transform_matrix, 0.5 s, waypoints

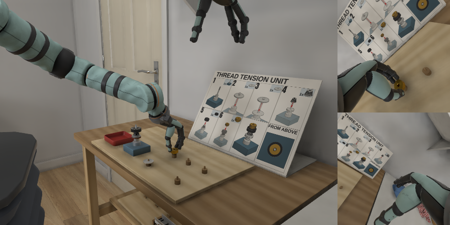R 510 38 382, -1 0 -100, 100 0 -1, 81, tips 13 -10 103, 18 89 104, 3 89 105. L 530 320 48, 0 0 -100, -89 -45 0, 23, tips 12 -21 105, 20 -57 106, 5 -57 105. Base. Camera 234 -437 367, 33 91 -24, 94 -35 -1
right matrix: -0.001 1.000 -0.005 0.510 1.000 0.001 0.001 0.038 0.001 -0.005 -1.000 0.382; gripper: 0.081; thumb: 0.013 -0.010 0.103; index: 0.018 0.089 0.104; middle: 0.003 0.089 0.105
left matrix: 0.447 -0.894 -0.003 0.530 -0.894 -0.447 -0.001 0.320 0.000 0.003 -1.000 0.048; gripper: 0.023; thumb: 0.012 -0.021 0.105; index: 0.020 -0.057 0.106; middle: 0.005 -0.057 0.105
base: 0.000 0.000 0.000

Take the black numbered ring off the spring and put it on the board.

right matrix: -0.001 1.000 -0.003 0.510 1.000 0.001 0.002 0.037 0.002 -0.003 -1.000 0.382
left matrix: 0.448 -0.894 -0.003 0.495 -0.894 -0.448 -0.002 0.354 0.000 0.004 -1.000 0.110; gripper: 0.044; thumb: 0.013 -0.011 0.105; index: 0.020 -0.067 0.106; middle: 0.005 -0.068 0.105
